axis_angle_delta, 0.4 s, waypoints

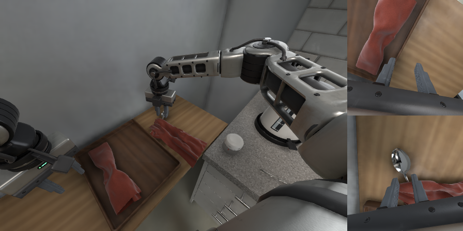R 516 -138 43, 0 0 -100, -66 -75 0, 26. L 320 168 104, 0 0 -100, -62 78 0, 41. Base. Head -22 45. Camera 115 -30 442, 66 -27 -71, -37 -93 0

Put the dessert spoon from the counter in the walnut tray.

right position: -0.2 0.0 -2.7; rotation: 0.50 -0.20 0.84 0.9; gripper: 2.6
left position: 0.0 0.0 0.0; rotation: 0.57 0.72 0.39 0.1; gripper: 5.1
base: 0.0 0.0 0.0
head: 0.1 0.0
